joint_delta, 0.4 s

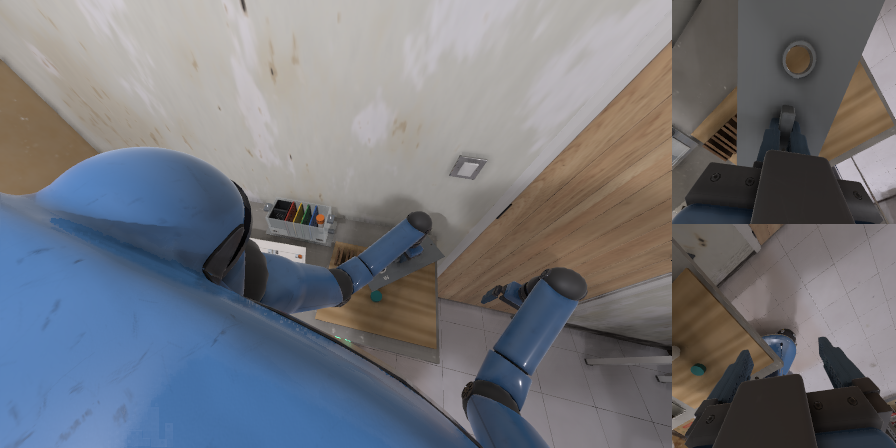R joints 4 20 92 0 -112 -4, 547 -251 216, 0 0 -100, 0 -100 0, 94. L joints -15 22 79 0 -100 -12, 550 87 156, 0 0 -100, -46 -89 0, 16. Torso joints 840. Base. Head 38 55. Camera 88 44 936, 45 35 -82, 62 -79 0

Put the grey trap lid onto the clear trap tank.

R500499501500500500500 L549510506499484330484 B500500500
